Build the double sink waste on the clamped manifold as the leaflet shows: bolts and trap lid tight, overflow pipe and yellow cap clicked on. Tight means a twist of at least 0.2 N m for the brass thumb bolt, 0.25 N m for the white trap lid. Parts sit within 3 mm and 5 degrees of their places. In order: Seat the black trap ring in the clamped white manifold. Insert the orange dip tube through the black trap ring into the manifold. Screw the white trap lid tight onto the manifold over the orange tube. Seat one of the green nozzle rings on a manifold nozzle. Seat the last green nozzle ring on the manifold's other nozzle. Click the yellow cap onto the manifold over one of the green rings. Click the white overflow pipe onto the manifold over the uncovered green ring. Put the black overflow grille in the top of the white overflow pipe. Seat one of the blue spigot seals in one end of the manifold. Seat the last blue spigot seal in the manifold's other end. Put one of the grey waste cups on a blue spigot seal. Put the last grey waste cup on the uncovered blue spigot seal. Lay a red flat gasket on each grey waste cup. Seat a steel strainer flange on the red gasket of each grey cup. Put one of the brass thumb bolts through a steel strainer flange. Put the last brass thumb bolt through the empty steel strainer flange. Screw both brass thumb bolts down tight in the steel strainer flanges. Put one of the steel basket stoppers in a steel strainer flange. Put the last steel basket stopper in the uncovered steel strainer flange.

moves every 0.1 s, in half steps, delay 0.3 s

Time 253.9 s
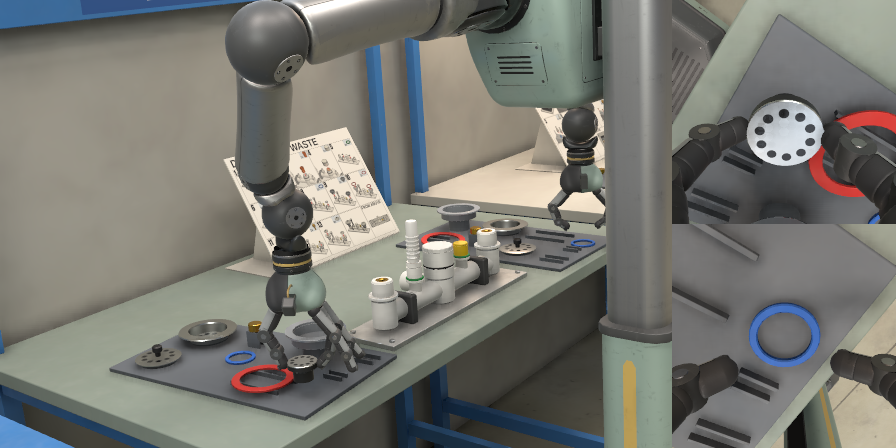C514 R625649766500600500599500488053t500464633i523602629m500535634r477599632e669516756 L473638594500600500401500514042t500532645i523421645m500472646r477415643e477516539

R500522500e491516503 L506440585
L511446589500502500500
L514450588
L519454589e453492588
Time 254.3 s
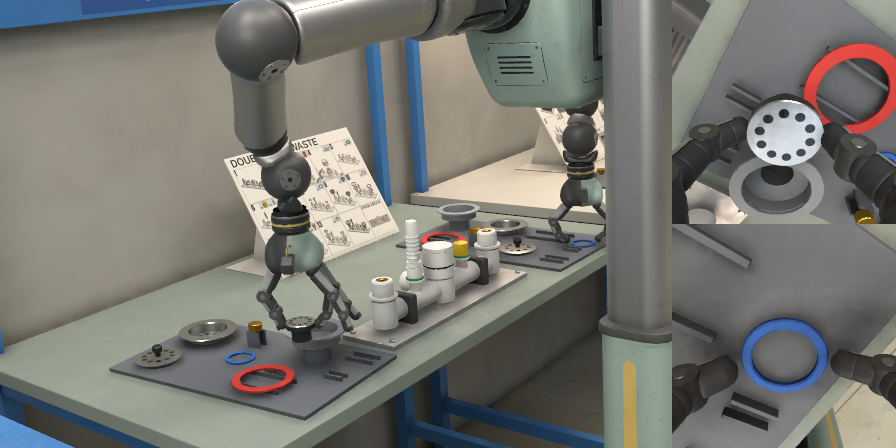C514 R625656766500600500599500487052t500465632i523602629m500535634r477599632e665520758 L473625610500600500401500515042t500532645i523422645m500472646r477415643e471515547

Rt500498501m500500501 L528456590
L538458591498502499500
L545460588e466478615
Rt500498502m500501501 L550460586501502498500e474456617
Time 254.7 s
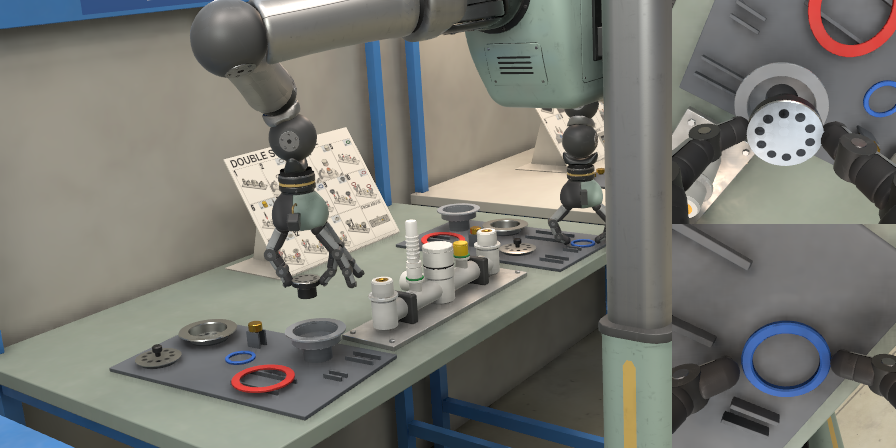C514 R625656766500600500599500487052t500465632i523602629m500535634r477599632e665520758 L478615630499600500401499515042t500532645i523422645m500472646r477415643e461514565

L554460585e486452619
L560464580e495452622
Rm500501501 L563466575500502500500e505452618
Rt500498501 L571470571e514468615
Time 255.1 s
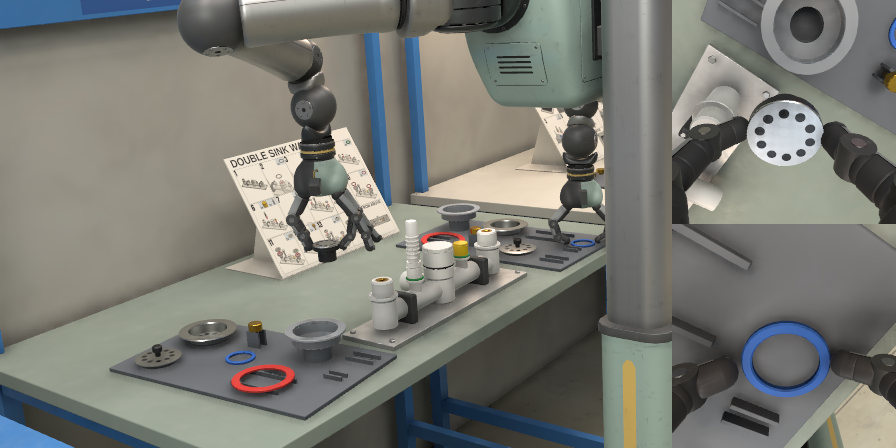C514 R625656766500600500599500487053t500464633i523602629m500535634r477599632e665520758 L488607650500600500401500517042t500532645i523422645m500472646r477415643e455507591

L577472565e522470609
L579478559e533464608
L578484552e539476601
L579488542500502500500
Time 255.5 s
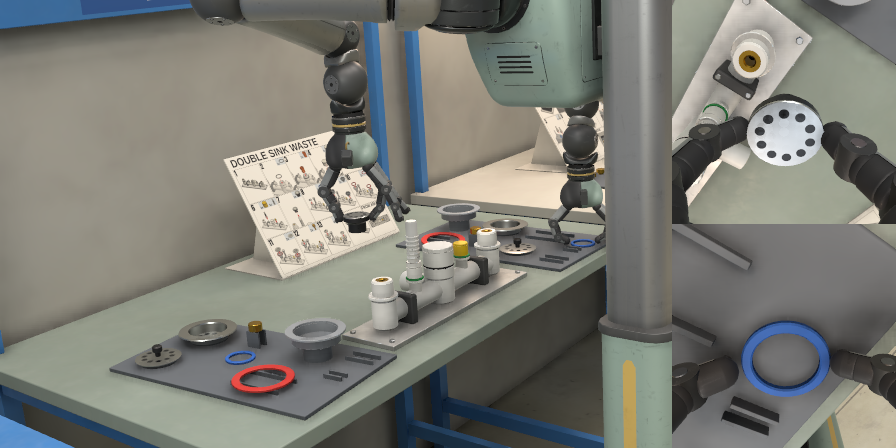C514 R625656766500600500599500487053t500464633i523602629m500534634r477599632e665520758 L503600666500600500402500517042t500532645i523422645m500472646r477415643e458498617

L574492530
Rm500502501 L554506516
L529518507
L510514501502500499500
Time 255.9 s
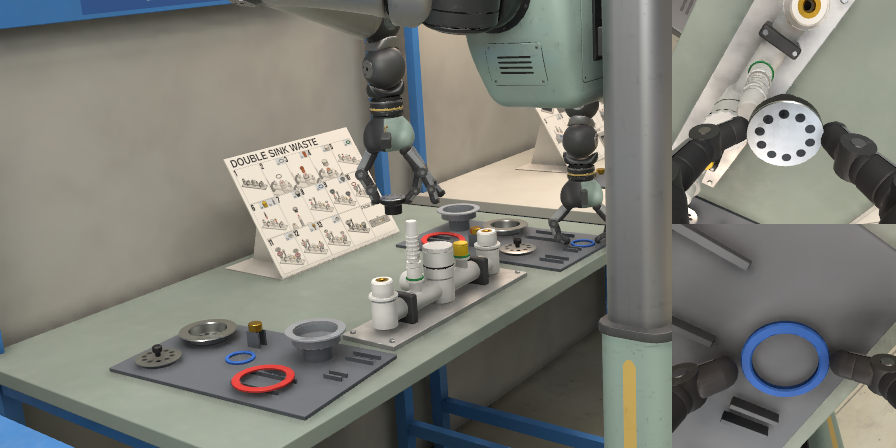C514 R625656766500600500599500487053t500464633i523602629m500534634r477599632e665520758 L520598676499600499402500518042t500532645i523422645m500472646r477415643e467495637

hold
Rm500503502
hold
Rt500498502 L501500496
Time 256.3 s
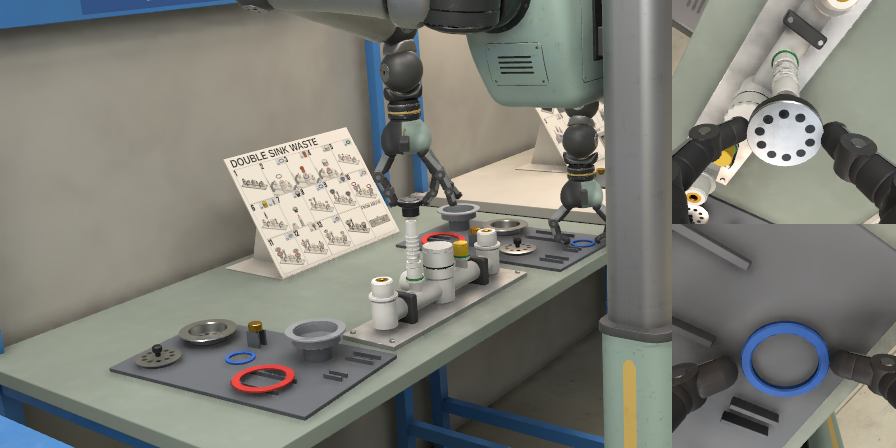C514 R625656766500600500599500487053t500464633i523602629m500534634r477599632e665520758 L524600677500600500402500518042t500532645i523422645m500472646r477415643e469498641

L500502494
L500506492
Rt500497501 L500504492
Rm500503501 L500502492
L500508494
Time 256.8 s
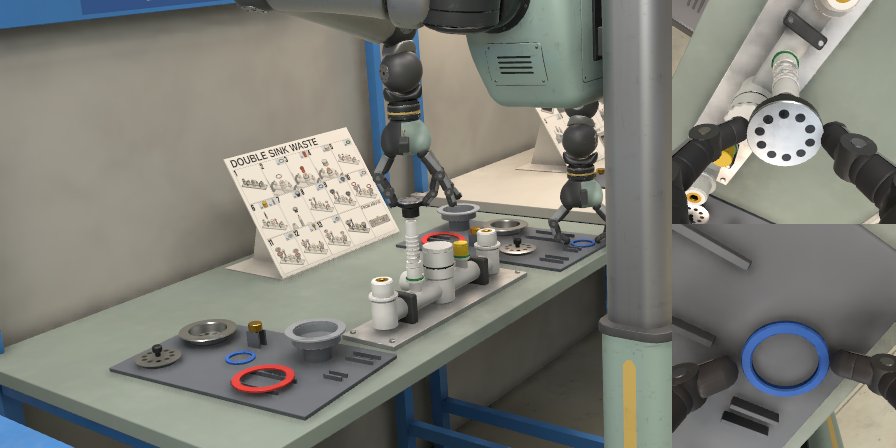C514 R625656766500600500599500487053t500464633i523602629m500534635r477599632e665520758 L524601676500600500402500518042t500532645i523422645m500472646r477415643e468499640

L501514496
Rm500504501 L501516496
Rt500498501 L501516496
L501514496
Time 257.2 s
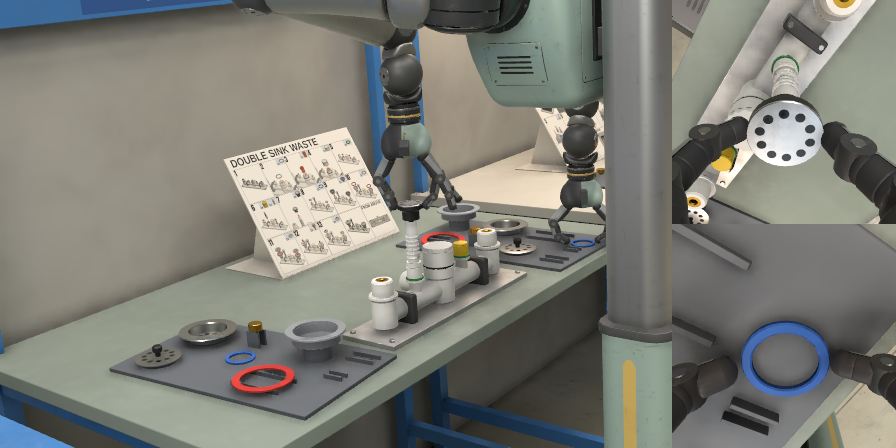C514 R625656766500600500599500487053t500463633i523602629m500534635r477599632e665520758 L524602675500600500402500518042t500532645i523422645m500472646r477415643e468500640

L501510498
hold
Lt500491498i500501501m500513497
hold
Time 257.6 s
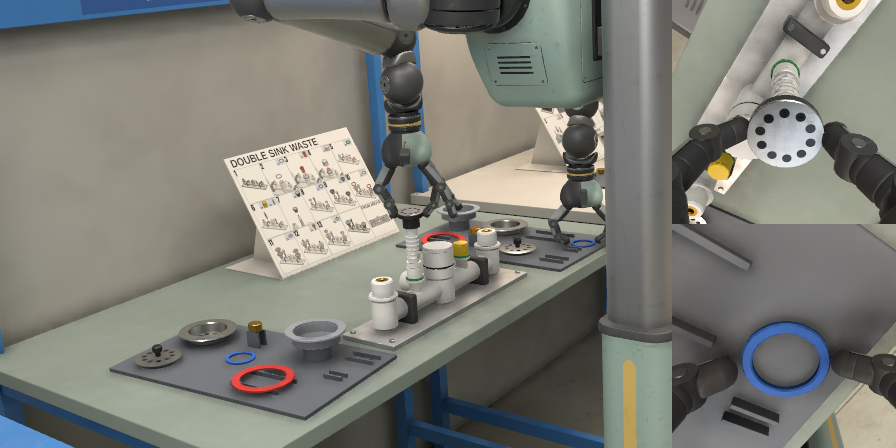C514 R625656766500600500599500487054t500464633i523602629m500535635r477599632e665520758 L524606675500600500402500518042t500532644i523422645m500472646r477415643e468502641

Rt500498500 L501500498
R502504499t500501498m500500499 Lt500493499m500510498r500497498
R503506497t500505496m500495496 L501498496t500498500m500503500r500499499
R505506497 L501496496t500501500i500499499m500499500r500499500
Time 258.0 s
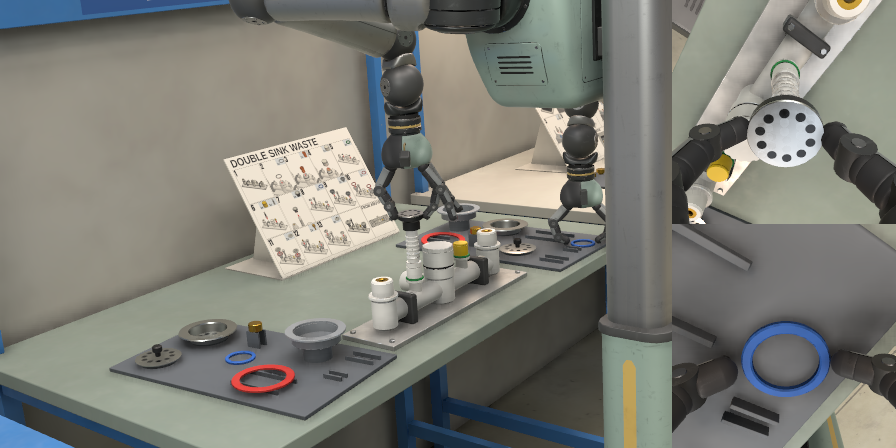C514 R625656766500600500599500487054t500463633i523602629m500535634r477599632e665520758 L524606675500600500402500518042t500532644i523422645m500472646r477415643e468503641

Rm500495498 L501496498
Lt500501500r500498499
R501500496t500499502m500498499r500503497 L499498498t500501500m500499500
Rt500501502i500495505m500495498r500499500 L499496498t500503500i500495498m500496500r500496498
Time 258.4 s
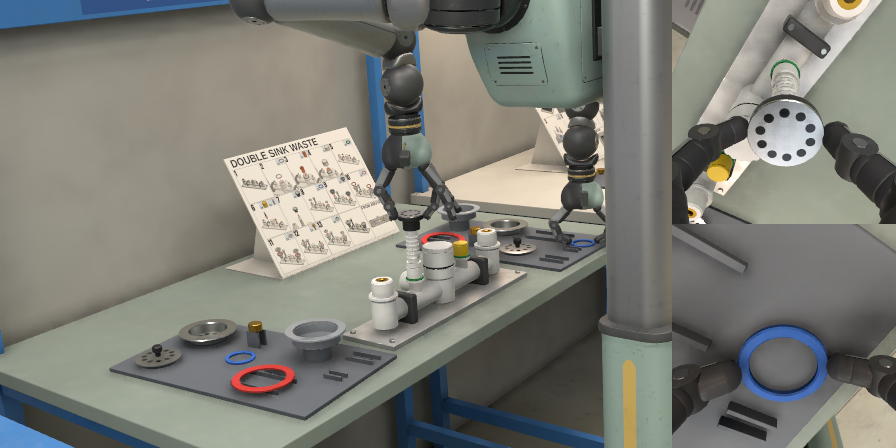C514 R625657766500600500599500487046t500467629i523602629m500531631r477599632e665520758 L524606675500600500402500518045t500533645i523422645m500470647r477416643e468502641

Ri500494505r500497503 Lt500507500i500490495m500492500r500492495
Rt500503500i500494505m500495499r500496503 L501492496t500507500i500484491m500492500r500494496
Ri500494505r500497502 L500472492t500505500i500485490r500489492
Ri500494505r500497502 L496458484i500487491r500493495
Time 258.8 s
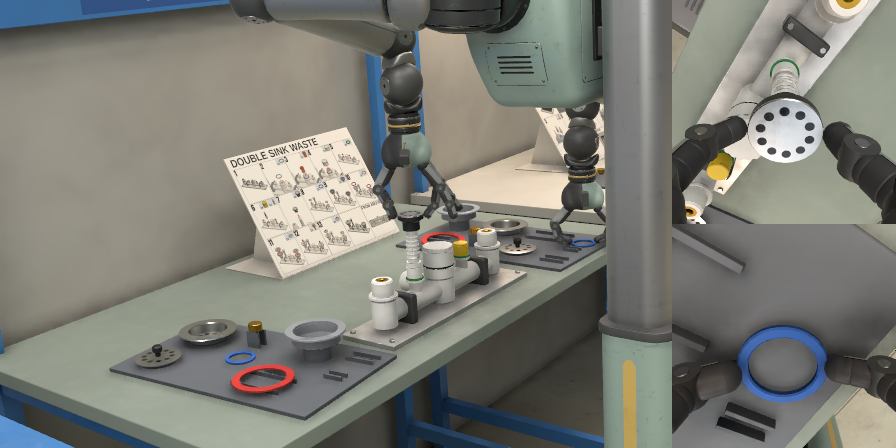C514 R625657766500600500599500487045t500467630i523599632m500530630r477596635e665520758 L524606675500600500402500518051t500536645i523417643m500467646r477413641e468502641

R501496498i500493505r500495504 L481474459i500491493r500489491e486474464
R501490498i500497502r500494504 L467500436
R499486496t500503499r500496503 L460532430i500498498r500496496
R497482495i500499501r500499500 L460556432i500497497r500496496
